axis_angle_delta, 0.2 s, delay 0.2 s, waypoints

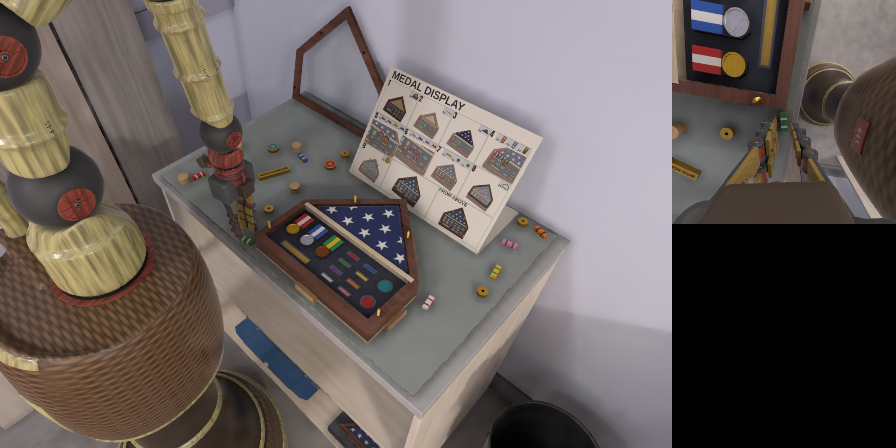R 336 -3 68, 1 0 -100, -99 -14 -1, 21. Base. Camera -90 -664 909, 51 44 -74, 65 -76 0

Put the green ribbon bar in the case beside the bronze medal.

position: 0.0 0.0 -2.7; rotation: -0.03 0.04 1.00 1.9
base: 0.0 0.0 0.0
